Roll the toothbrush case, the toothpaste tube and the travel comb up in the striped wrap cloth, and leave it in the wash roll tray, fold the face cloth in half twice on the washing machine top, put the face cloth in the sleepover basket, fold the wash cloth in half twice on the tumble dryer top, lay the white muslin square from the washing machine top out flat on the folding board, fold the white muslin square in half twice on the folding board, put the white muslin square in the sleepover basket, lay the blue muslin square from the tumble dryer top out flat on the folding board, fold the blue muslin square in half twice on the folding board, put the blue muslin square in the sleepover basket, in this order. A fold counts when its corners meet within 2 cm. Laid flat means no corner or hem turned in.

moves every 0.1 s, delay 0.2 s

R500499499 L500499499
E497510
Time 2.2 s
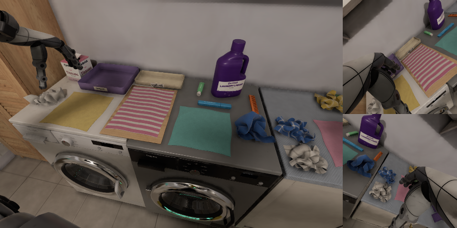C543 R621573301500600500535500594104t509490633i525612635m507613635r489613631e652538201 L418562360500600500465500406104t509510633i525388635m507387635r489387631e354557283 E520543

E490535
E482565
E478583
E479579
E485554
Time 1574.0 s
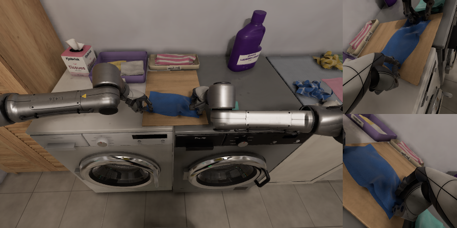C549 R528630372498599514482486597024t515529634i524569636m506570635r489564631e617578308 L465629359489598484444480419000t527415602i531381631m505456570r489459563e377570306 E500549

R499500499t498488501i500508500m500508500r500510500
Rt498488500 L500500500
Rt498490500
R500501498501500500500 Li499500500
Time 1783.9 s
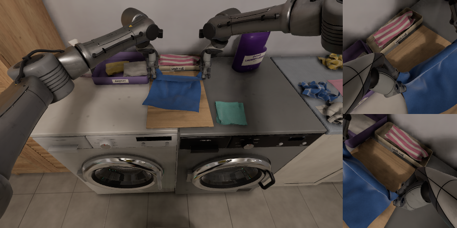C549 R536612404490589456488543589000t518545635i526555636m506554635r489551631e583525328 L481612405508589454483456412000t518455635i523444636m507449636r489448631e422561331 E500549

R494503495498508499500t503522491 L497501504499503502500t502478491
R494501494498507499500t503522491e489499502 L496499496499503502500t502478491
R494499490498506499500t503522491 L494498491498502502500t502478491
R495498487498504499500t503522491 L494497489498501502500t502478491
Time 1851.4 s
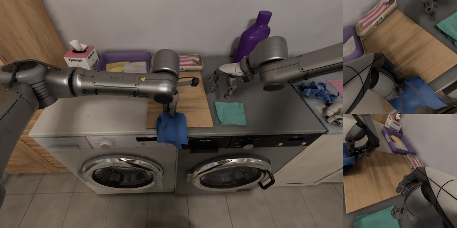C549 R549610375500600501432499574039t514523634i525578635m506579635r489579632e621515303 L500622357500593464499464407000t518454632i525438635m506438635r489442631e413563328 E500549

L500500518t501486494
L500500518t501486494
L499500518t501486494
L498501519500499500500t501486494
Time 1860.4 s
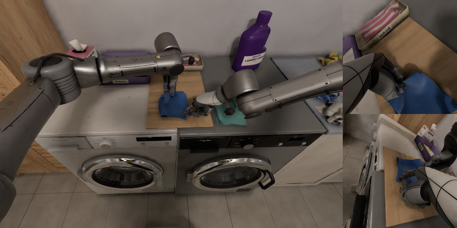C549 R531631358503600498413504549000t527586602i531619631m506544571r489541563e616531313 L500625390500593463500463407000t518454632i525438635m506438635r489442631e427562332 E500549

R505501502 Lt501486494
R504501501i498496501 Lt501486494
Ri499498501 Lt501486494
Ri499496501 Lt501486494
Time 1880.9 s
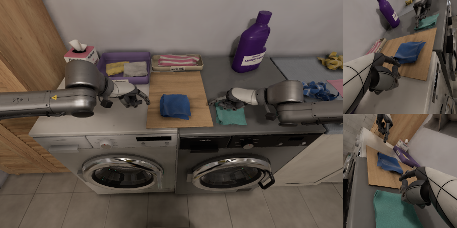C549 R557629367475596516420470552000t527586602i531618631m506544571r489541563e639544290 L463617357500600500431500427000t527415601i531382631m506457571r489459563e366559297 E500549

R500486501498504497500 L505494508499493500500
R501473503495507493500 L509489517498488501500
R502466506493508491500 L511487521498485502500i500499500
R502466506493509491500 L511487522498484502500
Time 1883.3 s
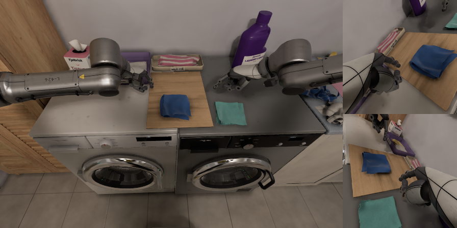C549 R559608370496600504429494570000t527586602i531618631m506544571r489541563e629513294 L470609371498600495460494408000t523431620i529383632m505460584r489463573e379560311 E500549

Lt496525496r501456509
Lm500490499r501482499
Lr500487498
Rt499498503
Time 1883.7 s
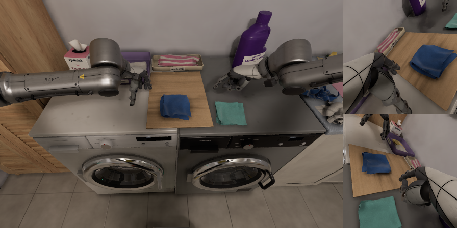C549 R559608370496600504429494570000t527586602i531618631m506544571r489541563e629513294 L470609371498600494460494408100t509506634i525388635m507392636r489399633e379560311 E500549

Rt496486515i498499501m500498510r500498505
Rt489451533i496497502m500510541r500498528 Lr500499500
Rt485423530i495495503m500544560r499521559
Rt487430516i496495503m501567550r499559560
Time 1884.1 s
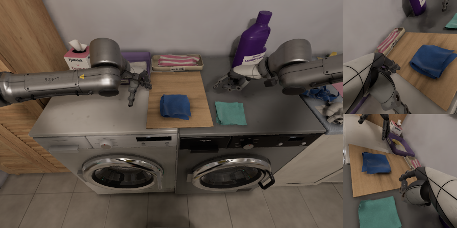C549 R559608370496600504429494570000t526582606i531618632m506543573r489540564e629513294 L470609371498600495460494408104t509510633i525388635m507388635r489387631e379560311 E500549

Rt492451500m501556522r500565537
Rt496475496m500528503r501544509
Rm500510499r501518499
Rr500513498
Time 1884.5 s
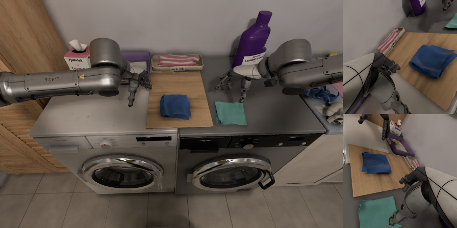C549 R559608370496600504429494570090t510502636i525612635m506603636r488589633e629513294 L470609371498600495460494408104t509510633i525388635m507388635r489387632e379560311 E500549

Rt500501500i500499500m500499500r500506499 L502500502500496500500t501495501i500503501m500503500r500503500
Rt500506501i499500500m500498500 L506501508501491500500i500501500m500501500r500505500
Rt500503500i500502499m500499500 L510501512501487500500t500490502i500504501m500502500r500506500
R500499499t501503500i500501499m500497500r500497500 L511501514501486500500t500498500i500500499m500502500r500501500
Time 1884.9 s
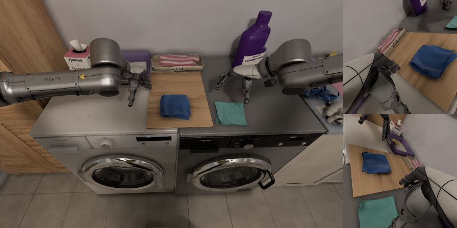C549 R559608370496600504429494570104t509491633i525609636m506612635r489611632e629513294 L470609371498600494462494408104t509509633i525389635m507388635r489388632e380560311 E500549

Rt501504500i501496499m500495500r500496500 L511502513501486500500t501496500i500501499m500506500r500502500
Rt501505500i501496499r500496500 L511502513501486500500t501495499i500502498m500509500r500505500
R499498498t501505500i500495498m500495500r500496500 L511502513501486500500t501491500i500504498m500510500r500509500
Rt501504500i500499499m500495500r500496500 L511502513501486500500t502491500m500510500r500510500
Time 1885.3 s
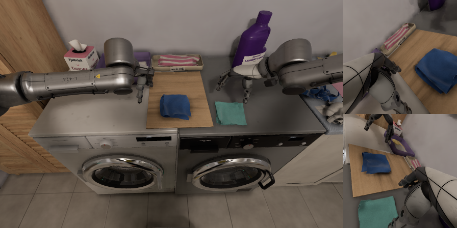C549 R559608370496600504429494570094t510496634i524605637m506608635r489608632e628513294 L474611377500600495481495402092t510502634i524396637m507392635r489392632e388563317 E500549

Rt501505500i500497500m500495500r500496500 L511502513501486501500t502490500i501504499m500511500r500511500
Rt501505500i500495500m500495500r500496500 L511501513502485501500t501492500i501507500m500511500r500511500e527503513
Rt501505500i500494500m500495500r500494500 L511502513502485500500t501491500i500510500m500511500r500511500e526501512
R499499498t501505500i500495500m500495500 L511503511501485500500t500497500i500511500m500505500r500505500e525503510
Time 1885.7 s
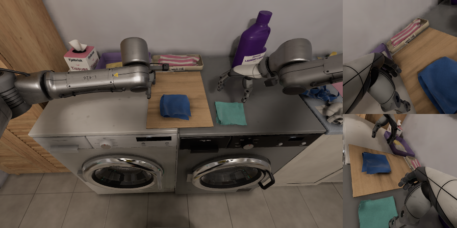C549 R559608370496600504429494570083t511503634i525601635m506601635r489603632e629512294 L479612383500600495502495400072t512491634i525401635m507405635r489404631e398566322 E500549

Rt501505500i500494500m500495500r500494500 L510503508501485500500t500498500i500510500m500505500r500505500
Rt501505500i500494500m500495500 L510504505501484501500t500498500i500505500r500504500
Rt501505500i500495500m500495500r500493500 L510505503501483501500t501497500i500505500m500504500r500504500
Rt501505500i500495500m500495500r500495500 L511506502501482500500t501496500
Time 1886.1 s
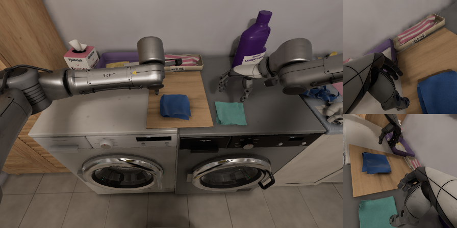C549 R559608370496600504429494570069t512509634i525593635m506595635r489596632e628512294 L484613388501600497524497403054t513485634i525414635m507415635r489414632e408567326 E500549

Rt501504500i500495500m500495500r500493500 L510506502501482500500t501496500i500504500m500502500r500502500
Rt501504500i500495500m500495500 L510506502500482501500i500502500r500502500
Rt501504500i500495500m500495500r500495500 L509506502500483501500t500492499i500505500m500504500r500503500
Ri500495500m500495500r500495500 L510506502501483500500t500498500i500502500m500502500
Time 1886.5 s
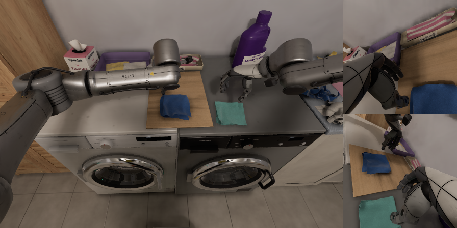C549 R559608370496600504429494570057t513515634i525586635m506589635r489589632e628512294 L488616390502600498549497413045t513480634i525419635m507419635r489418632e420570329 E500549

Rt500503500i500495500m501495500r500495500 L507504501501487500500t500496500i500502500
Rt501503500m501495500r500495500 L503502500501493501500t500502500i500499500
Rt500503500 Lt500501500e505497501
Rt500500501m500499500 L499499499500500500500
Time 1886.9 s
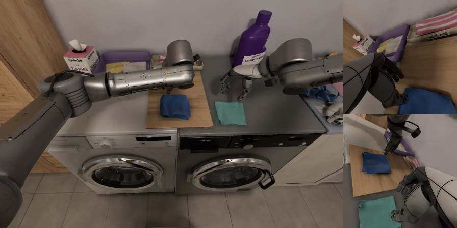C549 R559608370496600504429494570046t513519634i525580635m506582635r489582632e628512294 L492619391502600498568498426038t514476634i525422635m507422635r489421632e431573330 E500549

Rt500505500i500497500m500499500
Rt500501500i501500500
Rt500502500i500499500 L499501499i500501500
Ri500502500 L498506499
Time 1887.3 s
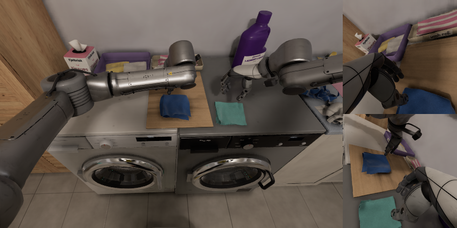C549 R559608370496600504429494570041t514521634i525578635m507579635r489579632e628513294 L493619391501600498569498428039t514477634i525421635m507422635r489421632e432572330 E500549

L498511498t500498500m500501500r500501500
Ri500501500 L498512498501500499500t500493499i500503499m500502499
L498512498t500499500i500501500m500501500
L498512498
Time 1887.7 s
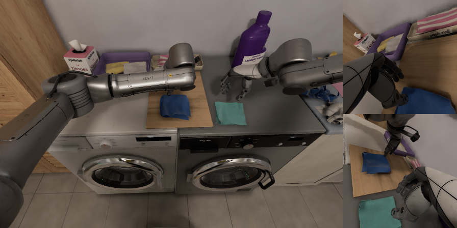C549 R559608370496600504429494570039t514523634i525578635m507578635r489579632e628513294 L492622391501600498569498428038t514476634i525422635m507422635r489421632e432574330 E500549

L498512499500499500500
L499511499
L499509498500500499500
hold
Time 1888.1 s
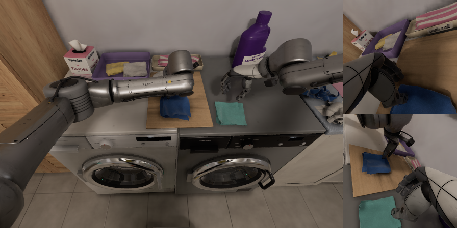C549 R559608370496600504429494570039t514523634i525579635m507578635r489579632e628513294 L492627391502600499570498428036t514475634i525423635m507423635r489422632e431577329 E500549

hold
L499499499500500500500
hold
L500500499
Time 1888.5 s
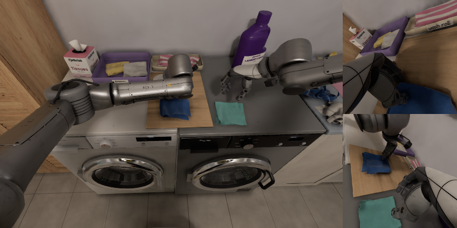C549 R559608370496600504429494570039t514523634i525579635m507578635r489579632e628513294 L492630391502600499570498428036t514475634i525423635m507423635r489422632e431579328 E500549

L499502499
L499503499
L499503499
L499503499
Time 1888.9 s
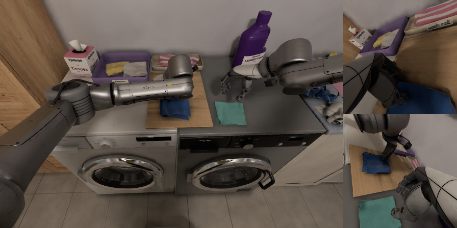C549 R559608370496600504429494570039t514523634i525579635m507578635r489579632e628513294 L492631391502600499570497428036t514475634i525423635m507423635r489422632e431579328 E500549

Lt500501500
Li500499500
hold
hold
L499502499t500501501
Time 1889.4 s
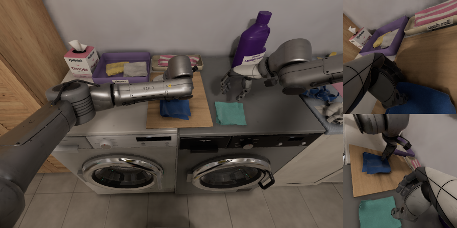C549 R559608370496600504429494570039t514523634i525579635m507578635r489579632e628513294 L492631391502600499570498428036t514476634i525423635m506423635r489422632e432579328 E500549

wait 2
R499499499
Li500499501
hold
Lt500499500r500503500
L500502498t501494499i500503499m500502500r500506500
L501502497t501489498i500506499m500503500r500506500
L501502497t501483496i499510498m500505499
L500501497t501487497r500502500
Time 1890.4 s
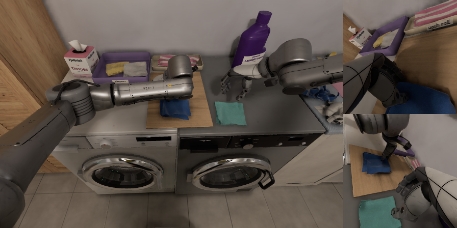C549 R559608370496600504429494570039t514523634i525579635m507578635r489579632e628513294 L492631391502600499570498428035t514474634i525423636m506423635r489425632e432579328 E500549

L500501497t501486496i499508498m500506499r500503500
L501500497t500490497m500505499
L501500497t500492498i500505499m500505499r500503500
L501501497t499495499i500504499m500504500r500503500
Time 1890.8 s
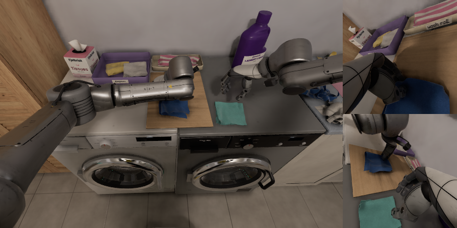C549 R559608370496600504429494570039t514523634i525579635m507578635r489579632e628513294 L493631390502600499570498428012t517458631i524433634m506428634r489429632e432580328 E500549

L501501497t499496499i500504499m500504500r500503500
Lt499497499r500503500
L500501498500500500500t499498500r500503500
Lt499500501i500503500
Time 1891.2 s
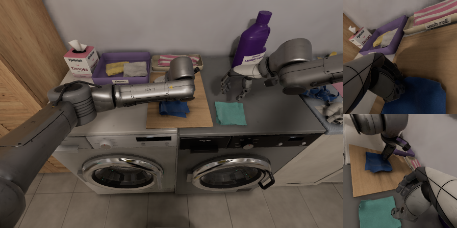C549 R559608370496600504429494570039t514523634i525579635m507578635r489579632e628513294 L493631390502600499570498428002t518452630i524436633m506433634r489433632e432580328 E500549

Lt498502501i500502500
Lt498503502i500501501m500501501r500501500
Lt499502501i500501500r500502500
L500501498500500500500t499501500m500501500
L501501497t499496499i500504499m500503500r500502500
L501501497501500500500t499496499
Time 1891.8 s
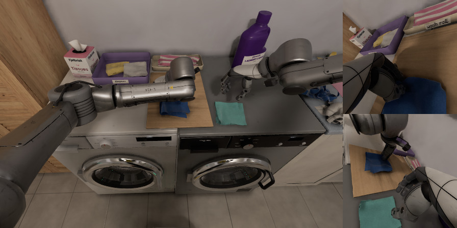C549 R559608370496600504429494570039t514523634i525579635m507578635r489579632e628513294 L494631390502600499570498428003t518455632i524437634m506434634r489437632e433580328 E500549

L501501497501500501500t500491497i499506498m500504499
Lt500490496i499507498m500504499
L501501497t500491497r500501500
Lt500491497
